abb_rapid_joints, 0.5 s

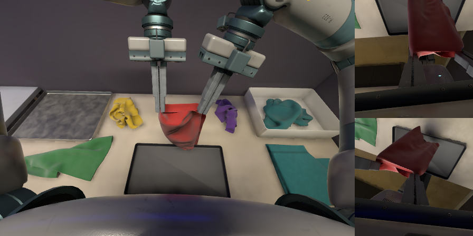R joints 93 34 -64 128 -56 89 -84, 355 -64 398, -30 29 -91, 3 -95 -32, 2. L joints 118 24 -102 114 147 -85 85, 353 56 401, -56 0 -83, 7 -100 -5, 2. Torso joints 765. Base. Camera 128 2 679, 56 2 -83, 3 -100 0
T_ROB_R: MoveAbsJ [92.8,34.0,-64.5,128.2,-55.9,89.3,-84.3], vmax, fine, tool0;
T_ROB_R: g_MoveTo 2.2;
T_ROB_L: MoveAbsJ [117.6,24.3,-102.2,113.6,147.1,-84.9,84.7], vmax, fine, tool0;
T_ROB_L: g_MoveTo 2.3;
Set_torso [765.2];
Set_base [0.0,0.0,0.0];

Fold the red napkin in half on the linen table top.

T_ROB_R: MoveAbsJ [93.2,34.1,-64.5,131.2,-54.5,87.6,-79.7], vmax, fine, tool0;
T_ROB_R: g_MoveTo 0.0;
T_ROB_L: MoveAbsJ [118.6,24.7,-102.6,117.1,148.5,-82.5,88.8], vmax, fine, tool0;
T_ROB_L: g_MoveTo 2.8;
Set_base [-0.1,0.0,0.0];
